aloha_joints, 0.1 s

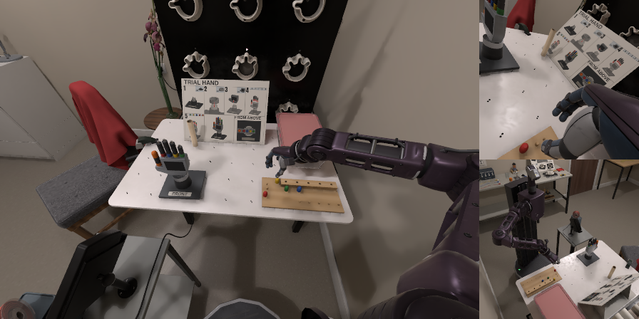R joints 85 71 -99 114 67 -42 45, 484 -224 158, -4 20 -98, 98 20 0, 35, tips 12 16 105, 20 63 106, 5 63 105, -8 34 56, -18 33 50. Torso joints 670. Base. Head -14 46. Camera 129 -22 612, 68 -16 -72, -24 -97 0
[1.490, 1.246, -1.729, 1.998, 1.169, -0.735, 0.782, 0.43, 0.012, 0.016, 0.105, 0.020, 0.063, 0.106, 0.005, 0.063, 0.105, -0.008, 0.034, 0.056, -0.018, 0.033, 0.050, 0.670, 0.000, 0.000, 0.000, -0.239, 0.800]

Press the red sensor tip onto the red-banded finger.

[1.363, 1.229, -1.761, 1.905, 1.104, -0.578, 0.809, 0.42, 0.012, 0.016, 0.104, 0.020, 0.063, 0.106, 0.005, 0.063, 0.105, -0.008, 0.034, 0.055, -0.018, 0.033, 0.050, 0.670, 0.000, 0.000, 0.000, -0.238, 0.800]
